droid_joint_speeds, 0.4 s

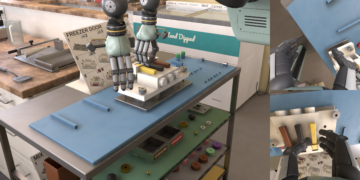R joints 101 7 -109 94 -66 9 89, 496 44 174, 1 9 -100, 2 100 9, 24, tips 0 -22 145, 23 20 146, 0 20 146, -23 20 146. L joints 121 61 -128 130 -73 5 -60, 403 301 203, 0 0 -100, 82 -58 1, 98, tips 0 59 145, 23 -58 147, 0 -57 147, -23 -58 147. Torso joints 895. Base. Camera -231 930 566, 61 -67 -42, -75 -66 -4

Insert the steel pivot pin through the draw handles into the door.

[0.00, 0.00, 0.00, 0.00, 0.00, 0.00, 0.00, 0.60, 0.000, -0.040, 0.012, 0.000, 0.074, 0.013, 0.000, 0.047, 0.013, 0.000, 0.064, 0.015, 0.00, 0.00, 0.00, 0.00, 0.00, 0.00, 0.00, 0.21, 0.000, 0.000, 0.000, 0.000, 0.000, 0.000, 0.000, 0.000, 0.000, 0.000, 0.000, 0.000, 0.000, 0.000, 0.000, 0.000]
